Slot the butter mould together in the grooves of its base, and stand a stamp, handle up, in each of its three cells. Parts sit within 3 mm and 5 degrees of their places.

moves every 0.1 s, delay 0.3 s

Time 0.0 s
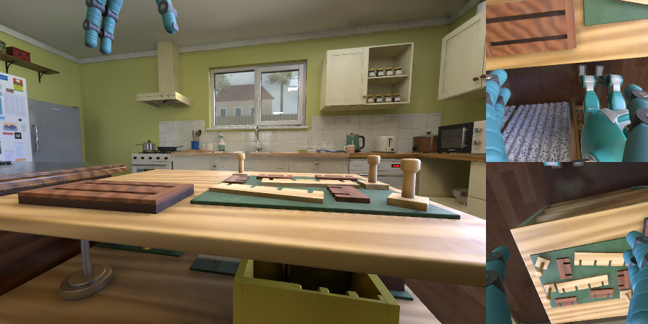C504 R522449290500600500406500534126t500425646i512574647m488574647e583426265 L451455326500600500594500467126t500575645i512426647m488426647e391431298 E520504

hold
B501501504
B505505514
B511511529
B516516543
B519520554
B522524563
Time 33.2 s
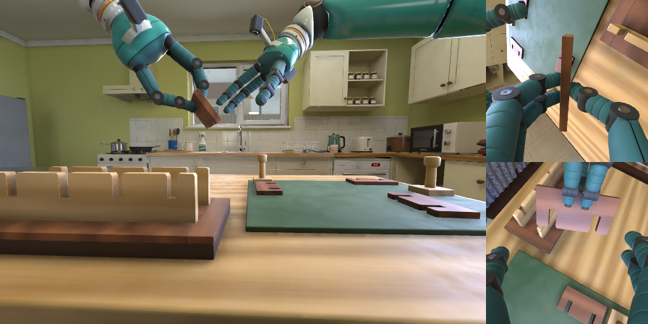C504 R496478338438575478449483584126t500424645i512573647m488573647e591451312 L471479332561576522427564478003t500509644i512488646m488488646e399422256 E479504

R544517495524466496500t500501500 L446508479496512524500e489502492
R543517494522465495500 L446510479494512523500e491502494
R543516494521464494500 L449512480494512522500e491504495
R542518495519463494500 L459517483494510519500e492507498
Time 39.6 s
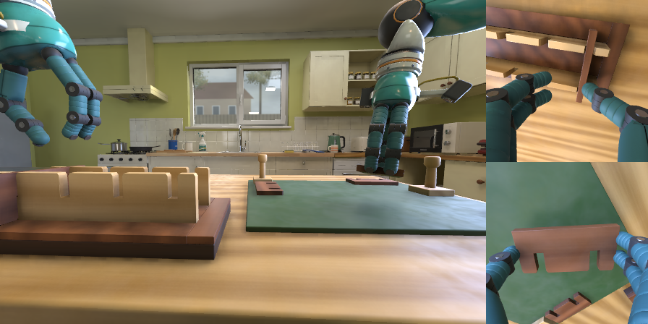C504 R550505328484598493434484427106t500437646i512561647m488561647e618448282 L432492314520598505402520497034t500526645i512475647m488475647e387425246 E480504

R450484499484536506500 L512481500502494488500
R450484499483536506500t500528501i500479501m500479501 L513482500502494488500
R452486498482535505500 L514483501502494488500
R452486498481534505500 L514483502502494488500
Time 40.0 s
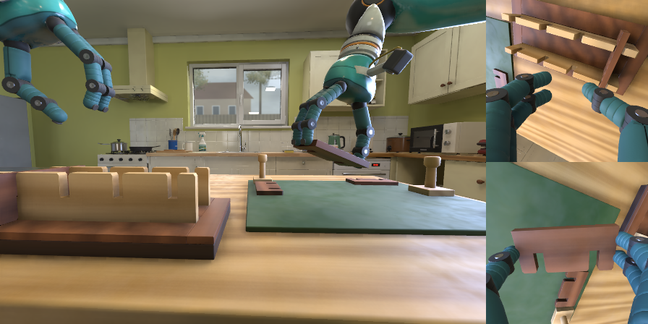C504 R528498326469594488409467475106t500437646i512560647m488560647e611451294 L438484315536593512408537489034t500526645i512475647m488475647e384425242 E479504

R450485497480533505500m500480502 L515482502501494488500
R449485497479532504500t500527502i500480502e474498520 L516484502501494487500
R449485497477532503500e473495518 L518485503501495487500
R450485497476531503500 L519489504501495488500
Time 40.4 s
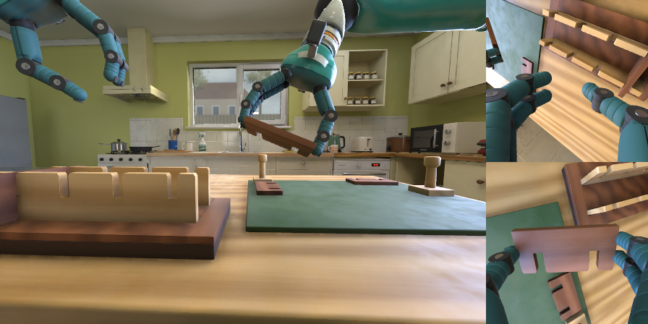C504 R507491325455587482413462532106t500437646i512560647m488560647e602452305 L444476315550585518417553482034t500526645i512475647m488475647e381426238 E479504

R451486497475530503500 L520495505501496489500
R456487497476527502500t500528501i500478502m500479502 L519500505501497492500
R464489497479522502500 L515507504
R476492498486515501500t500529501m500478502 L509508502
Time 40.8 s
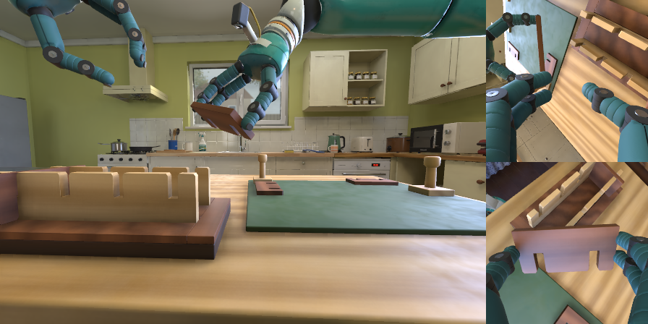C504 R484485324442578478440478577106t500437646i512560647m488560647e590451313 L453470317563574524430567477034t500526645i512475647m488475647e380427238 E479504

R489496499493507501500
hold
Rt500530500i500477501m500477501
hold
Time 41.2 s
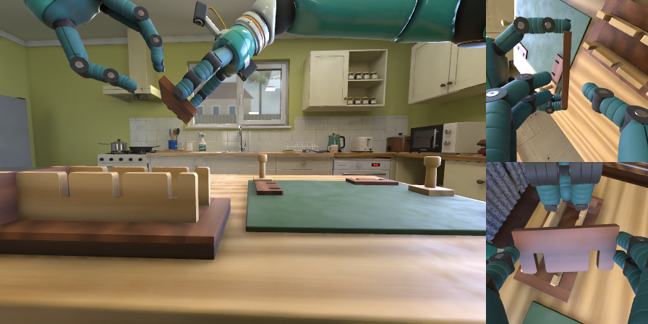C504 R471480323434571475465500594106t500437646i512560647m488560647e580451318 L458472318566571525433571476034t500526645i512475647m488475647e380428240 E479504

L500500500
L501501500t500497500i500504500m500504500
Rt500528501m500478501 L505504501499500500500t500496500i500505500m500505500
L509508503i500505500m500505500
Rt500527501i500479501m500479501 L513512504499500500500t500496500i500505500m500505500
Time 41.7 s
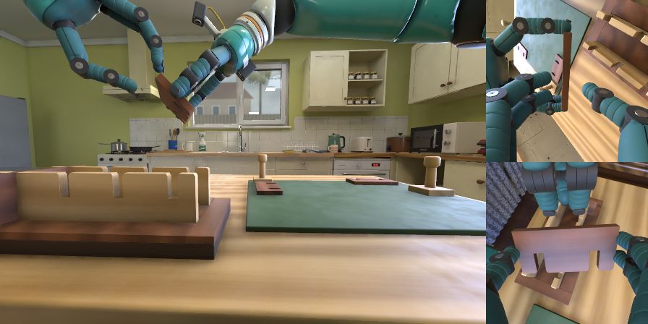C504 R470480323434571475465500594105t500438646i512560647m488560647e580451318 L458472318566571525433571476034t500526645i512475647m488475647e380428240 E479504

L514514504t500496500i500505500m500505500
L511511504t500496500i500505500m500505500
Rt500525502i500480502m500481502 L507507502t500496501i500505500m500505500
L503503501t500496501i500505500m500505500
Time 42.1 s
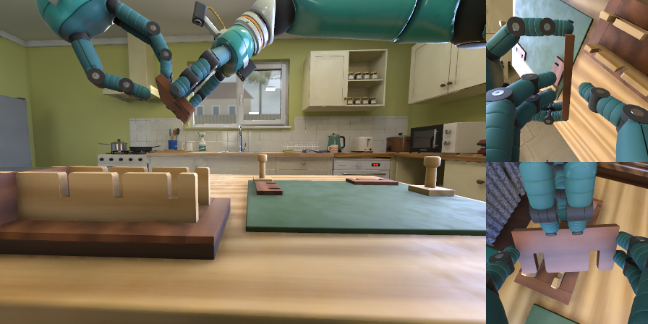C504 R470480323434571475465500594106t500437646i512560647m488560647e580451318 L463476319566571524433570475023t500521645i512481647m488481647e382428243 E479504

L501501500t500496500i500505500m500505500
Lt500494500i500505500m500505500
Lt500494500i500505500m500506500
Rt500527501m500480501 Lt500497500i500502500m500501500
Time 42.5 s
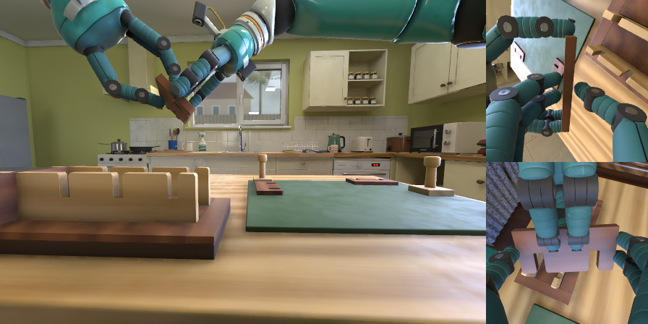C504 R470480323434571475465500594106t500437646i512560647m488560647e580451318 L465478320566571524433570475012t500516646i512487647m488487647e384429246 E479504

Lt500489495i500509496m500510496
Lt500477486i500518490m500519490
Lt500469479i500525485m500526485
Li500524487m500525486
Lt500470481i500525487m500525486
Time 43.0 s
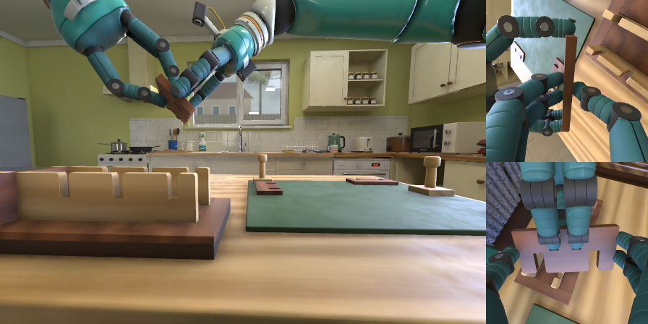C504 R470480323434571475465500594106t500437646i512560647m488560647e580451318 L465478320566571524433570475006t500513646i512489647m488489647e384429246 E479504

Rt500520502i500485502m500485502
R500501500t500507501i500495501m500495501 L499500500
R499501500t500499500i500501500m500501500 L498501499
R499501500t500498500i500502500m500502500
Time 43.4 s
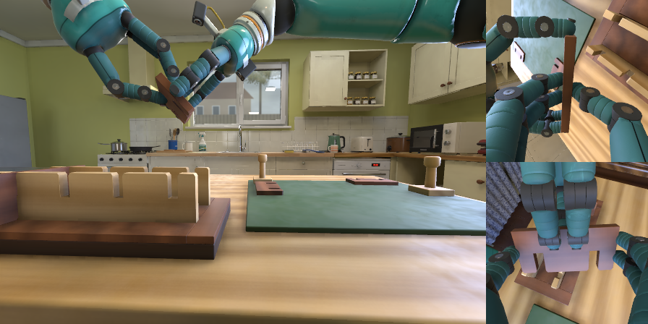C504 R470480323434571475465500594106t500437646i512560647m488560647e580451318 L465479320566571524433570475003t500511645i512490646m488490646e384429246 E479504

R501500501t500497500i500503500m500503500 L498500499
R514491506502499499500t500497500i500504500m500504500
R528484513503498498500t500492500i500511500m500511500 L499500500
R541491520507494497500t500492500e521494488 L497501499500501504500
R548503524511490495500 L494502498500503508500
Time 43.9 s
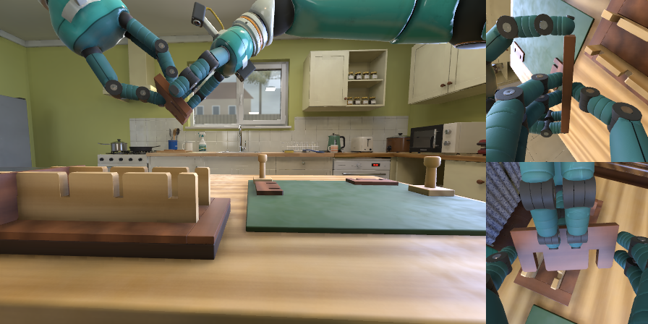C504 R470481323434571475465500594112t500434646i512563647m488563647e580451318 L465479320566571524433570475003t500511644i512490646m488490646e383429245 E479504

R551510526512489494500 L492502497499504509500
R552514526512488493500 L491503497499504509500e507490500
R551515526512487492500 L491504497499504510500
R550515526512487492500 L490504496499505512500
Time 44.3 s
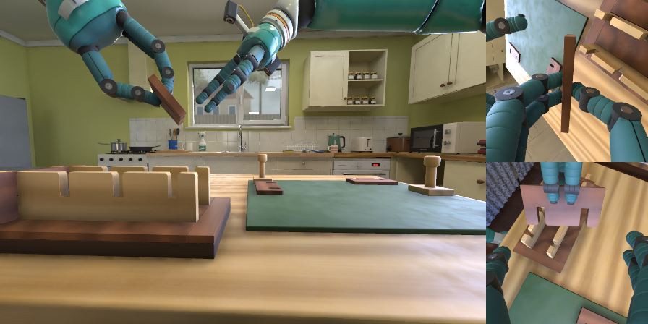C504 R486477331439576478457492590126t500425645i512574647m488574647e588449314 L463479320562575523429566476003t500511644i512490646m488490646e384428245 E479504

R551517527512487492500 L489505496499505512500
R551517527511486492500e511501492 L489504496499505512500
R551518527510486492500e509500493 L489504496499506512500
R551518527510486492500e508501494 L488504496498506512500
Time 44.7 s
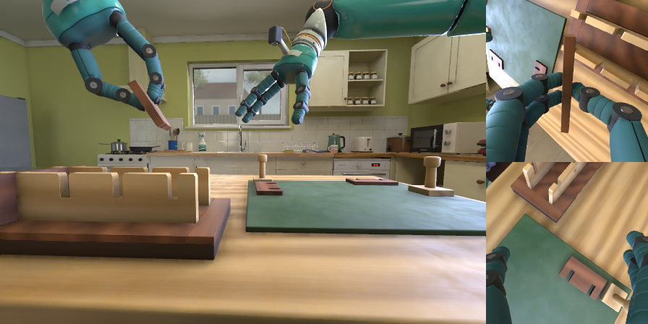C504 R509484342451585482440483578126t500425645i512574647m488574647e596451309 L459481318552584518419555480003t500511644i512490646m488490646e387424246 E479504

R552518527510485491500 L488504496498506512500
R552517528509485491500 L489504497498506512500
R551517528508485491500 L489505497497506512500
R550518527508485491500 L490505496497506511500
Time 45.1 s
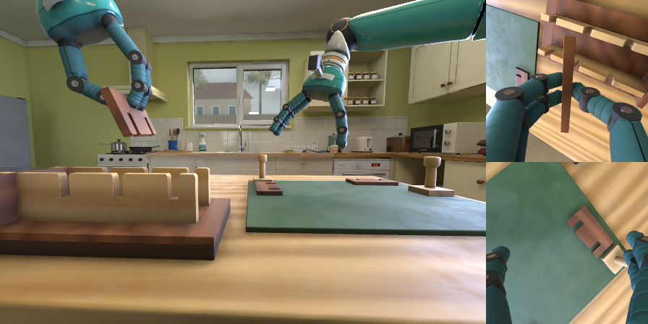C504 R531492354464592487424479561126t500425645i512574647m488574647e600452306 L453483316538592513409539487003t500511644i512490646m488490646e391421247 E479504

R550518527508485490500 L490505495497506511500e506500506
R550517528507485490500 L489507495497506511500e504504508
R550518527506484490500 L491509496497505509500e503504507
R549519526506485490500 L493510498498504507500
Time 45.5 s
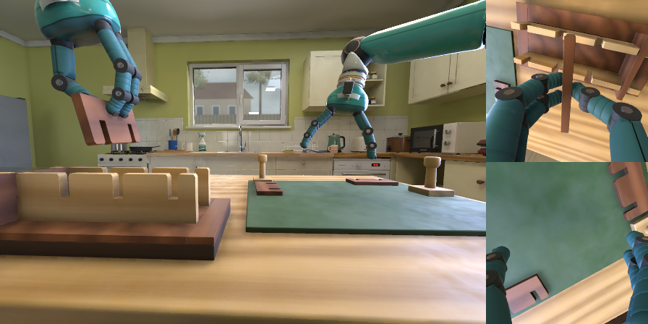C504 R551498364477597491411483543126t500425645i512574647m488574647e602454305 L449485315524597507403524493003t500511644i512490646m488490646e395419249 E479504

R542520521505487491500 L494511498498504506500
R532519516503490493500e496504503 L495510498498503506500
R517512509502494496500 L497506499
R505504503
